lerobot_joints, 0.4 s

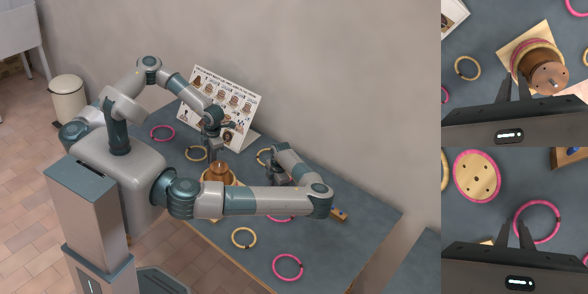R joints 85 57 -100 107 -97 77 -93, 563 -345 26, 0 0 -100, -57 -82 0, 22. L joints 101 7 -103 107 -83 76 67, 485 -69 129, 0 1 -100, -52 -85 -1, 16. Torso joints 679. Base. Camera -625 -791 1410, 64 39 -67, 55 -83 4
{"right_j1.pos": 85.0, "right_j2.pos": 56.7, "right_j3.pos": -100.1, "right_j4.pos": 107.3, "right_j5.pos": -97.1, "right_j6.pos": 77.2, "right_j7.pos": -93.5, "right_grip.pos": 17, "left_j1.pos": 100.8, "left_j2.pos": 7.0, "left_j3.pos": -102.8, "left_j4.pos": 107.0, "left_j5.pos": -83.1, "left_j6.pos": 76.3, "left_j7.pos": 66.7, "left_grip.pos": 13, "t1.pos": 679.4, "forward.pos": 0.0, "left.pos": 0.0, "turn_left.pos": 0.0}

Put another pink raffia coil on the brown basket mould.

{"right_j1.pos": 83.6, "right_j2.pos": 56.9, "right_j3.pos": -100.4, "right_j4.pos": 107.2, "right_j5.pos": -98.4, "right_j6.pos": 75.7, "right_j7.pos": -92.9, "right_grip.pos": 0, "left_j1.pos": 102.7, "left_j2.pos": 7.6, "left_j3.pos": -100.9, "left_j4.pos": 107.1, "left_j5.pos": -80.6, "left_j6.pos": 77.8, "left_j7.pos": 66.0, "left_grip.pos": 16, "t1.pos": 679.4, "forward.pos": 0.0, "left.pos": 0.0, "turn_left.pos": 0.0}
